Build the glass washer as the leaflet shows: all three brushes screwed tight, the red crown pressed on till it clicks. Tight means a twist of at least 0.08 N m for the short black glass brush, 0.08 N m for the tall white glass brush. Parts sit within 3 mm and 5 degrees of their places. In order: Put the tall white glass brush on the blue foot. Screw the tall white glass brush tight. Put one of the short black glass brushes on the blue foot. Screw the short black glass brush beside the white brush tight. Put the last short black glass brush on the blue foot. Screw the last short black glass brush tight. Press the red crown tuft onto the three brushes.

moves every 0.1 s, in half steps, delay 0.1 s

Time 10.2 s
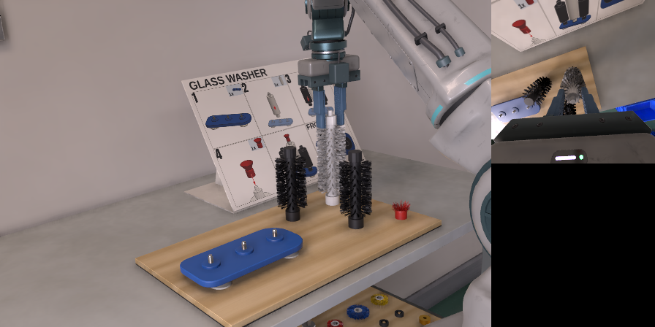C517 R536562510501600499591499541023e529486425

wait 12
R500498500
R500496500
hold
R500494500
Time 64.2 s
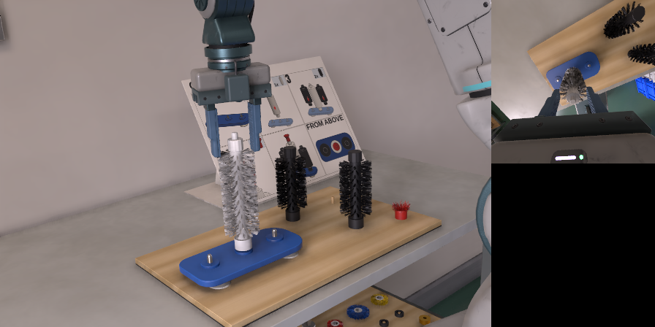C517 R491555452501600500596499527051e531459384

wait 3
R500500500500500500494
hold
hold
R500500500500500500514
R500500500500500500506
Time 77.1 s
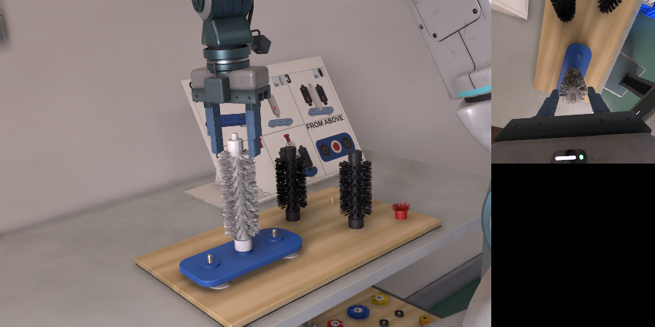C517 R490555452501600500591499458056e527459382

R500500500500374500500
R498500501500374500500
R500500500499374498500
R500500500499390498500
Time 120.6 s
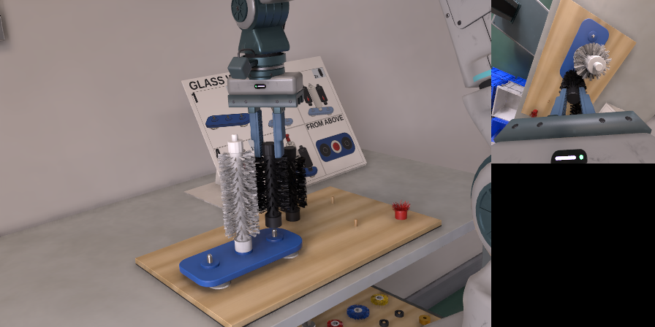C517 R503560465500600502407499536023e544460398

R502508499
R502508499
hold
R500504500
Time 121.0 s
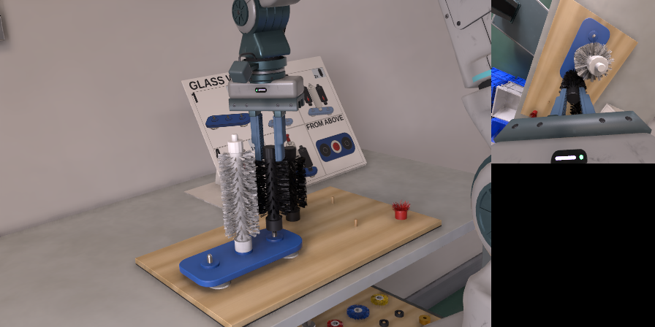C517 R503562465500600502407499536023e544460398

R500504500
R500504500
R500506500
R500500500
hold
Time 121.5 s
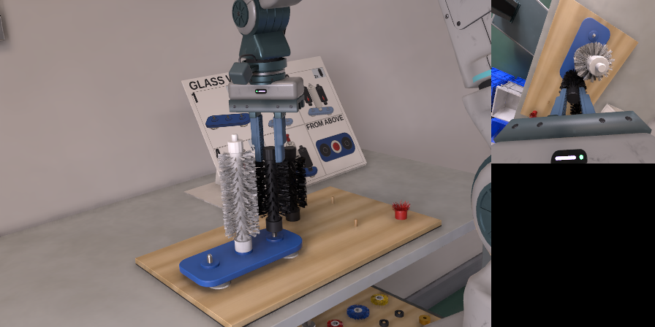C517 R503562465500600502407499536023e544461399

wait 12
R499500498
hold
hold
hold
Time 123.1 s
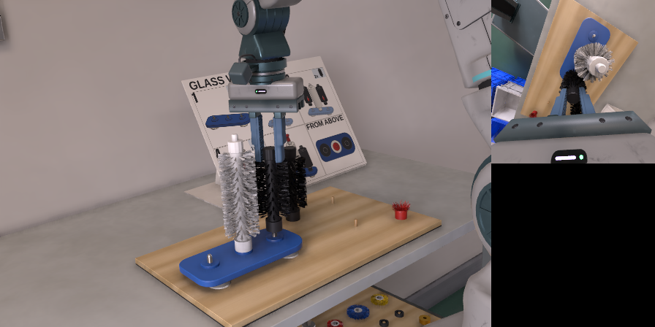C517 R503562465500600502407499536023e544460399

R500502500
hold
R500502500
R500502500
R500504500
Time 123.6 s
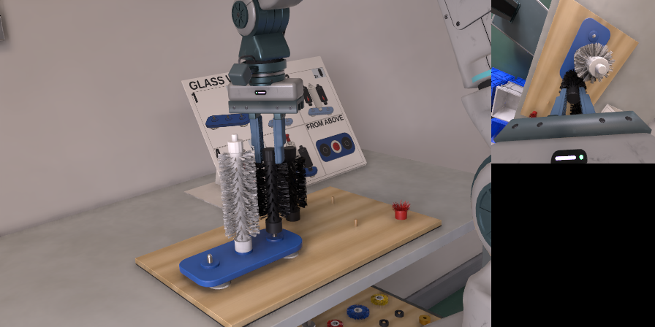C517 R503563465500600502407499536023e544461399

hold
R500502500
R500502500
R500504500
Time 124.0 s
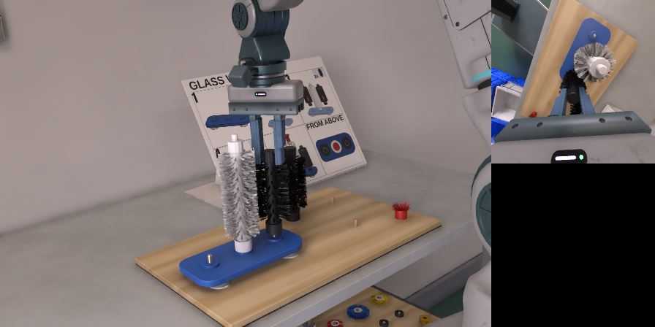C517 R503563465500600501407499536023e544461399

R500504500
hold
R500502500
R500498500
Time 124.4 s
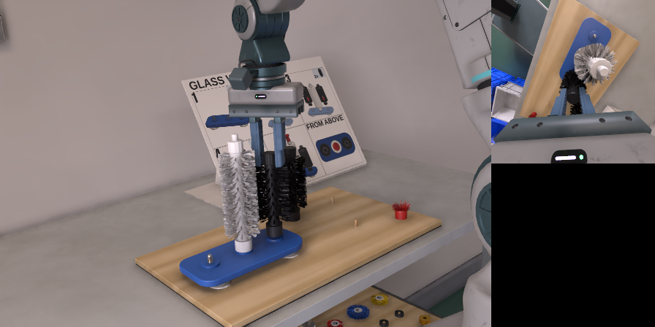C517 R503564464500600502407499536023e544461399

hold
hold
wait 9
R500498500500522500504
R500498500500548500500
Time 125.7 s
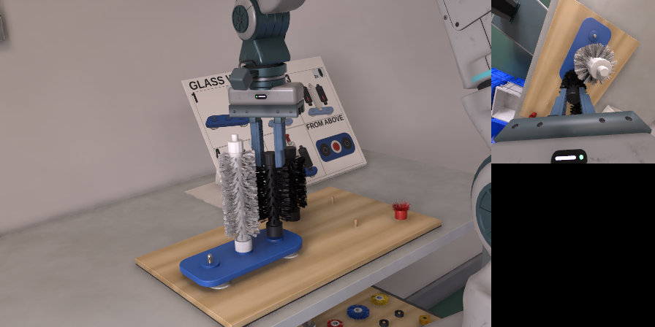C517 R503564464500600502407499537023e544461399

R500498500500568500500
R502498499500580500500
R502498499500596500500
R502500499500606500500
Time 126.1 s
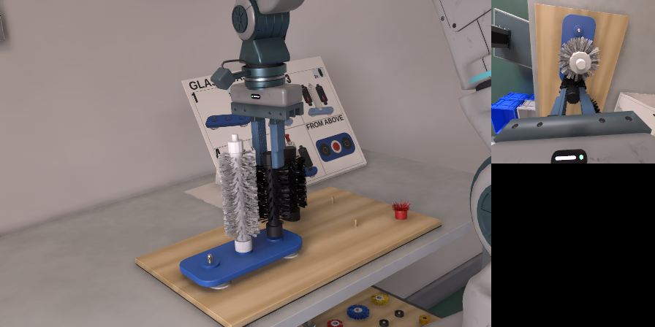C517 R504564464500600502431499572023e542461398

R502500499500612500500
R502500499500614500500
R502500499500614500500
R502500499500614500500
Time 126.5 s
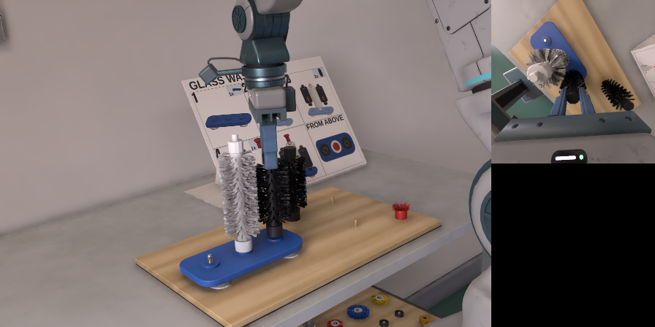C517 R504564464501600501513499599023e537461396

R501500498500614500500
R501500498500614500500
R501500498500614500500
R499500498500614500500
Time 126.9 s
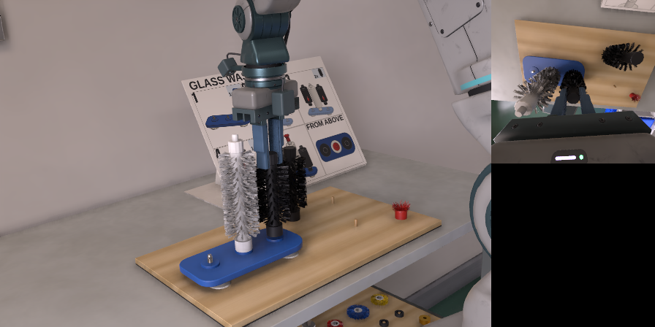C517 R504564463501600500581499558023e534461394

R499500498500614500500e473504487
R499500498500614500500
R499500496500614500500
R499500496500614500500
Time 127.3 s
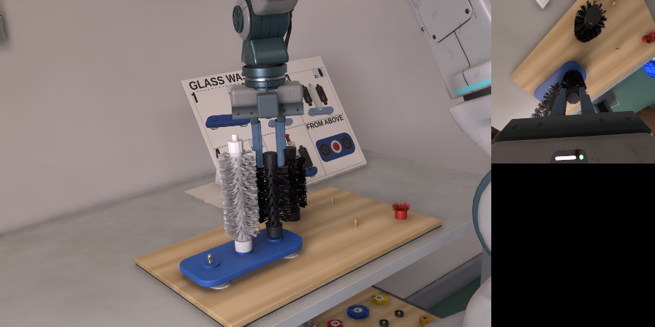C517 R504564462501600499598499480023e529462392

R499500496500612500500
R499500498500612500500
R499500498500614500500
R498500499500612500500
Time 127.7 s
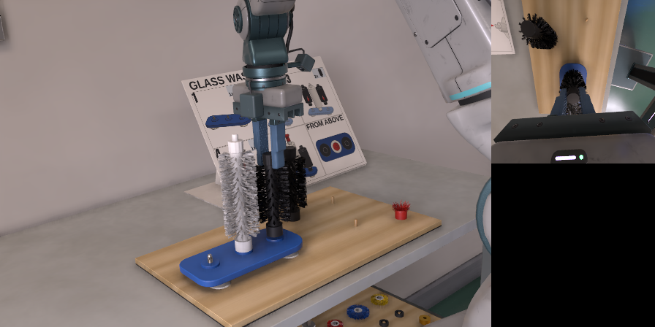C517 R503564462499600499553499415023e524463389

R498500499500602500500
R498500499500590500500e471508487
R498500499500576500500
R498500499500560500500
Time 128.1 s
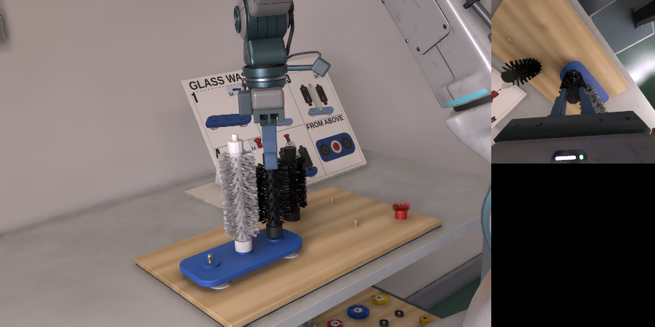C517 R502564463499600499485499401023e519465387

R498500499500534500500
R498500499500512500500
hold
hold
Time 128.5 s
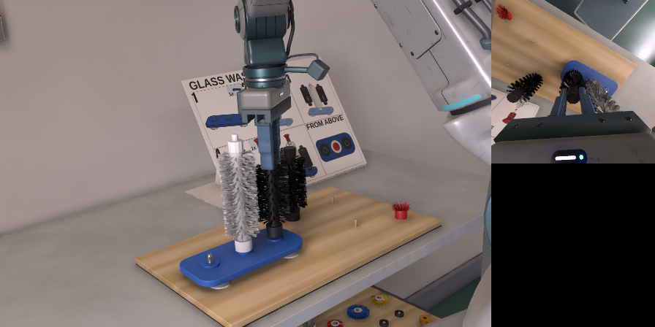C517 R502564463499600500464499407023e517465387

R498500499500498500514
R498500499500498500510
hold
hold
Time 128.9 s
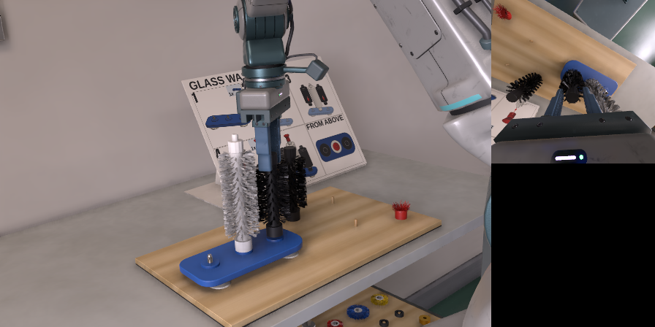C517 R501564463499600500464499407033e517465386

R502500501500488500500
R500500500500466500500
R500500500500444500500
R500500500500426500500
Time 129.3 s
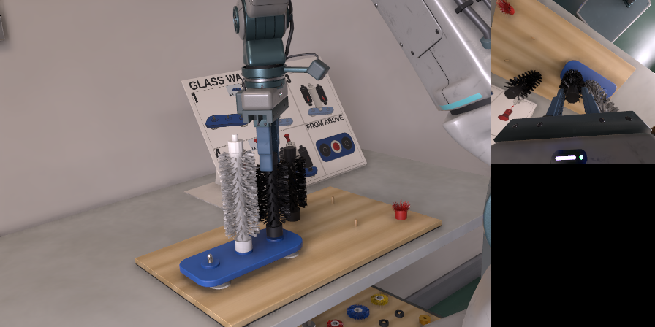C517 R502564463499600500474499403033e518465387

R502500499500412500500
R500500500500398500500
R500500500500390500500
R500500500500386500500
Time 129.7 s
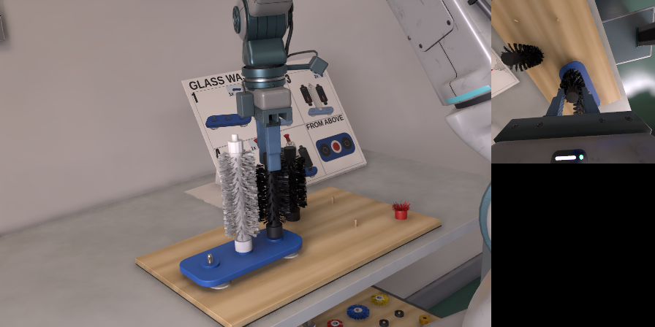C517 R502565462499600499535499406033e523463389

R502500499500386500500
R502500499500386500500
R500500500500386500500
R498500501500386500500
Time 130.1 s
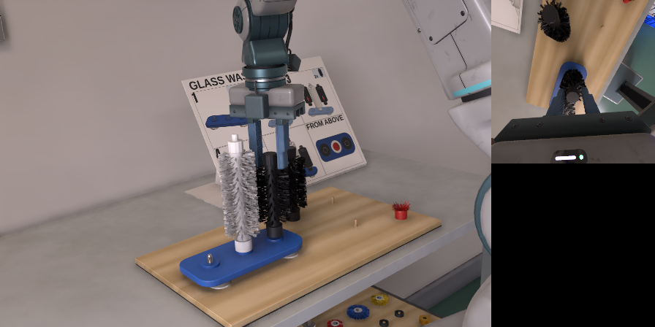C517 R503565461500600499592499462033e529462391

R499500502500388500500
R501498502500388500500
R500498500500386500500e514498506
R502500499500386500500
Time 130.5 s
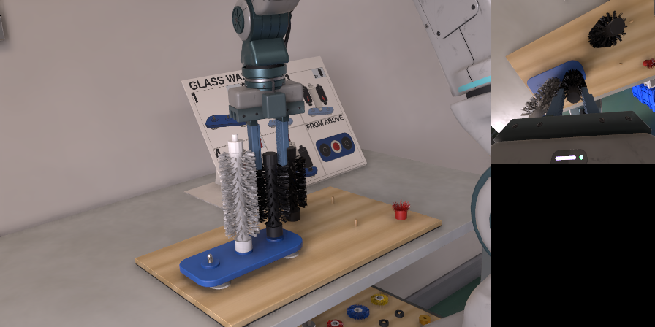C517 R504564462501600499587499550033e534461394

R502500499500386500500
R500500500500386500500
R500500500500386500500
R500500500500386500500
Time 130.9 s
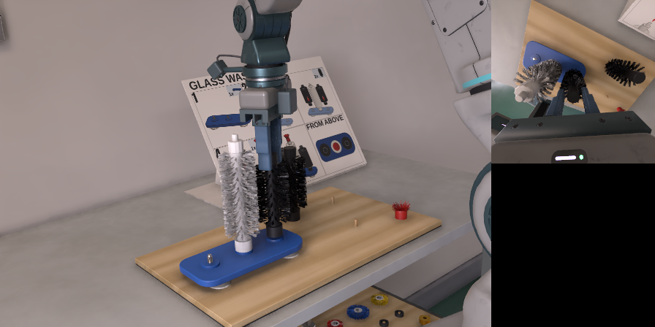C517 R505564463501600500522499598033e538461396

R500500500500386500500
R500500500502386499500
R500500500502394499500
R500500500500404500500
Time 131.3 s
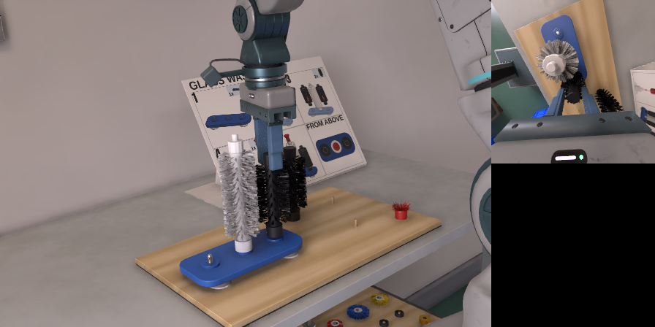C517 R504564464501600502444499583033e542461398

R501500502500418500500
R501500502500432500500
R500500500500452500500
hold
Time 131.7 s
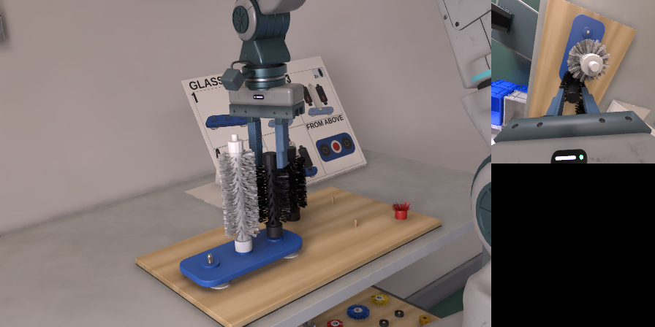C517 R503564465500600502409499541033e544461400

R500500500500494500500
hold
R502500499500500500494
hold
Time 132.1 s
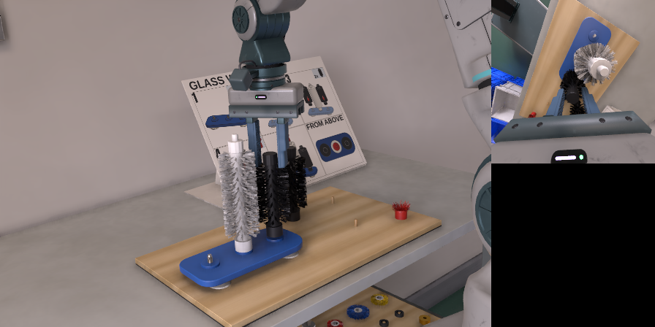C517 R503564465500600502406499535033e545461400

R500500500
hold
hold
R500500500500500500494
hold
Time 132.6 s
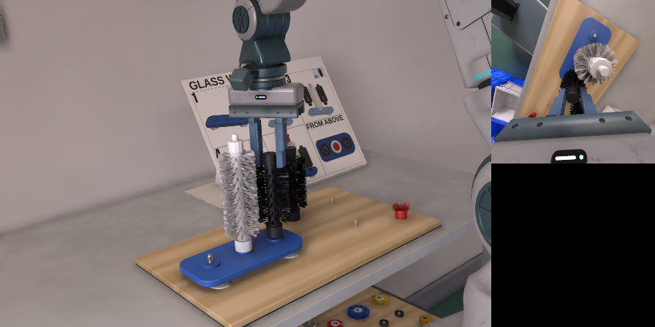C517 R503564465500600502407499535024e545461400

R500500500500500500494
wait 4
R500500500500524500500
R500500500500548500500
R500500500500568500500
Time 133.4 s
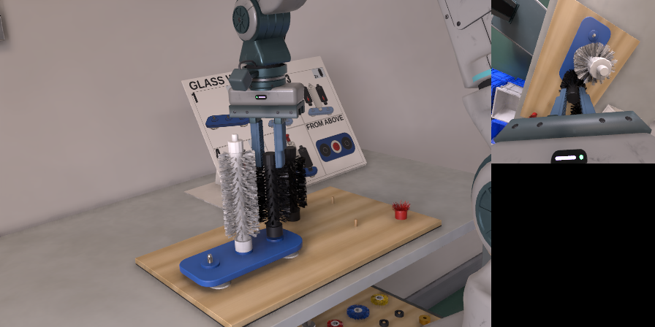C517 R503564465500600502411499546023e544461399

R500500500500580500500
R500500500500594500500
R500500500500606500500e475500486
R500500500500612500500
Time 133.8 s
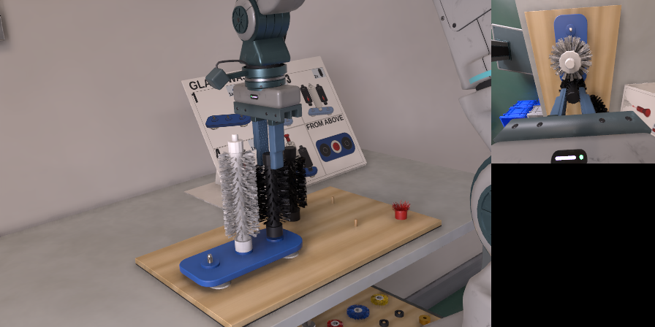C517 R504564464501600502453499588023e540461397

R500500500500614500500
R500500500500614500500
R500500500500614500500
R499500498500614500500
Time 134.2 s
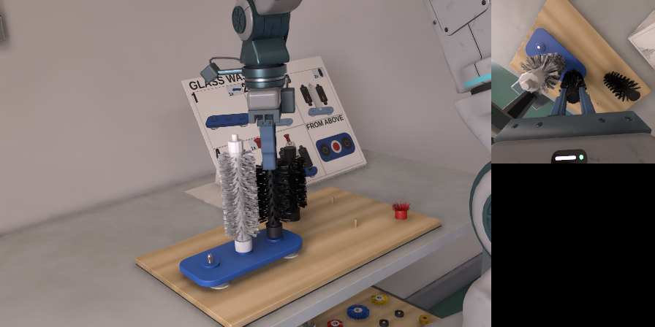C517 R505564463502600501533499595023e536461395

R499500498500614500500
R499500498500614500500
R499500498500614500500
R499500498500614500500
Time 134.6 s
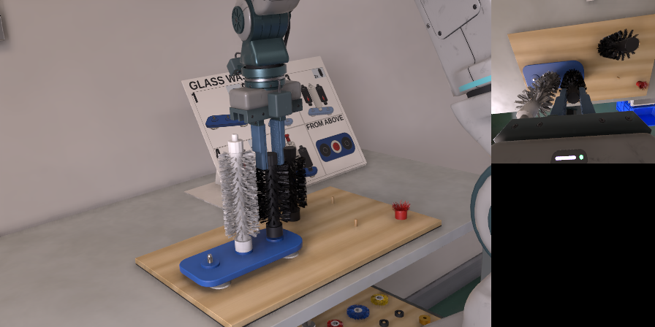C517 R504565462502600499591499540023e532461393

R499500498500612500500
R499500498500614500500
R499500498500614500500
R499500498500614500500
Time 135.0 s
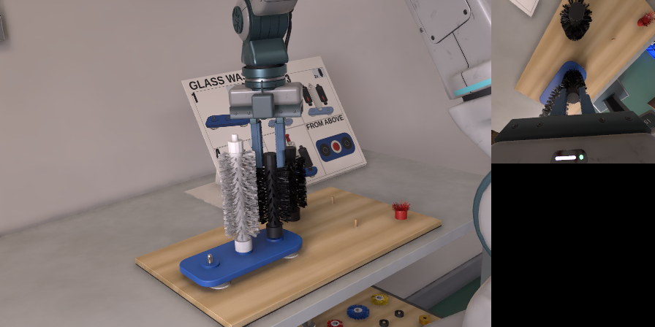C517 R503565462501600498596499470023e529462392

R499500498500614500500e469506486
R499500498500614500500
R499500498500612500500
R499500498500602500500
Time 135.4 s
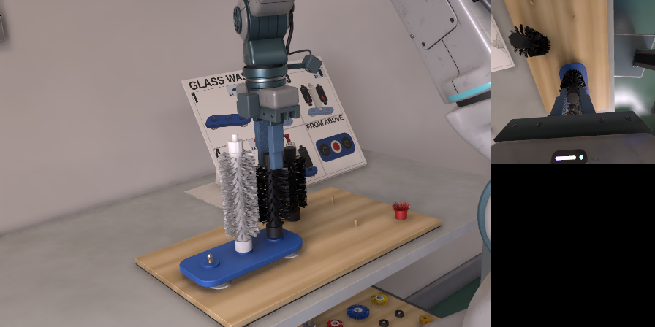C517 R502565462499600499534499406023e522463389

R498500499500590500500
R498500499500574500500
R499500498500558500500
R499500498500534500500
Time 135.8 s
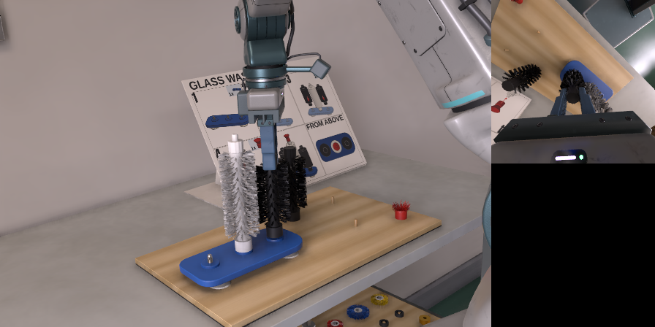C517 R502565463498600500474499403023e518465387

hold
R498500499500502500500
hold
hold
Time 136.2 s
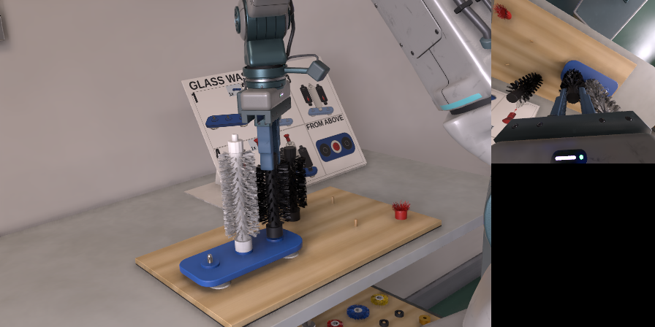C517 R502565463498600500464499407023e518465387

R500500500500500500500
hold
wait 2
R500500500500498500515
R500500500500500500510
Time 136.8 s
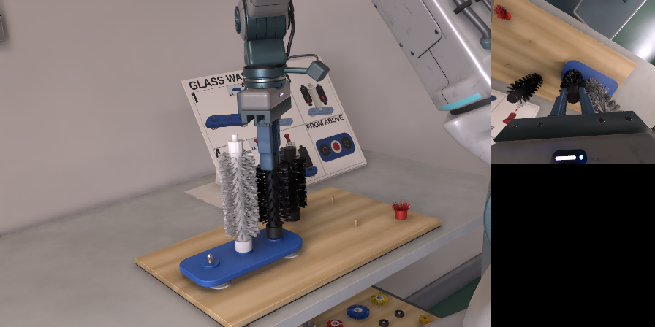C517 R502565463498600500464499407038e518465387

R500500500500498500500
R500500500500480500500
R500500500500458500500
R500500500502436499500
